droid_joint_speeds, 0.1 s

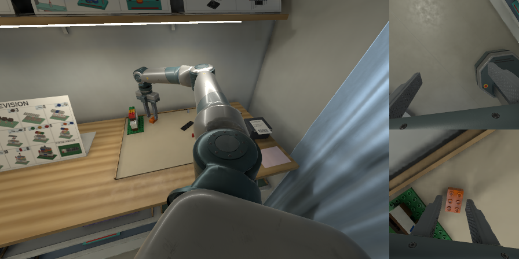R joints 87 74 -95 71 -88 82 -87, 553 -695 47, 0 0 -100, -99 12 0, 46. L joints 142 63 -111 91 114 -116 29, 494 489 425, 0 0 -100, 0 -100 0, 128. Torso joints 625. Base. Head -72 41. Camera 79 -81 578, 23 -72 -66, -95 -30 0

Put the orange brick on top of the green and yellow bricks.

[-0.07, -0.02, -0.02, -0.03, 0.01, -0.09, -0.02, 0.64, 0.00, 0.01, 0.00, 0.01, 0.00, 0.00, 0.00, 0.00, 0.001, 0.000, 0.000, 0.00, 0.00, 0.00]
